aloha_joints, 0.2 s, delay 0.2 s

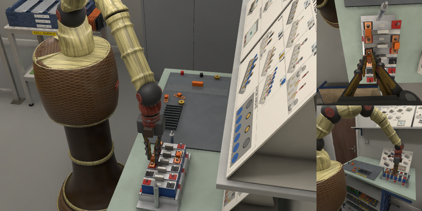R joints 49 39 29 70 0 43 44, 473 -513 126, -1 0 -100, 100 -6 -1, 15. Torso joints 407. Base. Camera 706 -1544 1136, -16 79 -59, 99 16 -4
[0.859, 0.673, 0.501, 1.220, -0.005, 0.748, 0.772, 0.11, 0.407, 0.000, 0.000, 0.000]

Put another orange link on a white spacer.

[0.858, 0.688, 0.504, 1.212, -0.006, 0.736, 0.773, 0.00, 0.407, 0.000, 0.000, 0.000]
